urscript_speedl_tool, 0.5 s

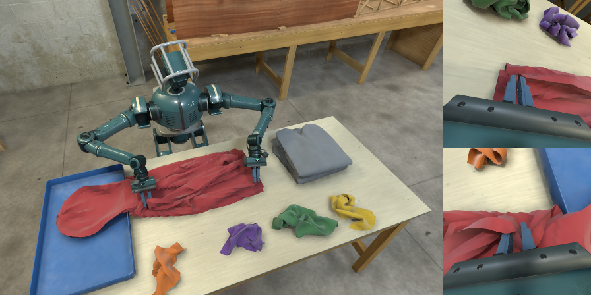R -350 1087 723, 18 82 -54, -95 0 -32, 17. L 181 1096 874, 4 71 -70, -95 -18 -24, 7. Base. Camera 1938, 0 70 71, 100 0 0

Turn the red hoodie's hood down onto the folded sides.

speedl(in_tool([0.004, 0.003, -0.020, 0.00, 0.00, 0.00]), a=5) # right
rq_move(185) # right
speedl(in_tool([0.000, 0.000, 0.000, 0.00, 0.00, 0.00]), a=5) # left
rq_move(237) # left
set_base([0.000, 0.000, 0.000])
